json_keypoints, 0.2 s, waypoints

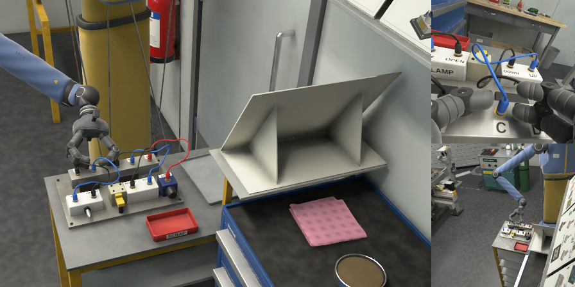R 679 -518 74, 86 -37 -36, -32 -93 18, 24, tips 0 -22 158, 15 25 160, -15 22 160. Base. Camera 1937 -1088 1116, -63 52 -57, 60 80 6
{"arm": {"points": [575.9, -473.7, 117.1, 686.0, -497.6, 70.4, 672.1, -538.0, 78.5], "thumb": [0.0, -22.2, 158.5], "index": [15.2, 25.1, 160.1], "middle": [-15.2, 22.5, 159.7]}, "base": [0.0, 0.0, 0.000]}

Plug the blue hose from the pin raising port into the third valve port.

{"arm": {"points": [563.7, -469.5, 128.1, 673.7, -493.9, 81.7, 660.2, -533.0, 89.4], "thumb": [0.0, -23.0, 158.6], "index": [15.2, 24.4, 161.2], "middle": [-15.2, 21.4, 159.7]}}
